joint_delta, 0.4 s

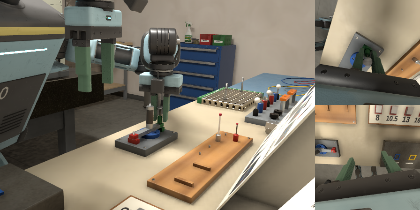R joints 137 34 -81 108 -70 103 -103, 440 -131 212, 0 0 -100, 0 -100 0, 70. L joints 102 37 -64 112 82 -109 -18, 469 170 62, 0 1 -100, 100 4 1, 20. Torso joints 376. Camera 696 -588 310, -29 92 -26, 95 31 4

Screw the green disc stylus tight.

L507506491502505511129498
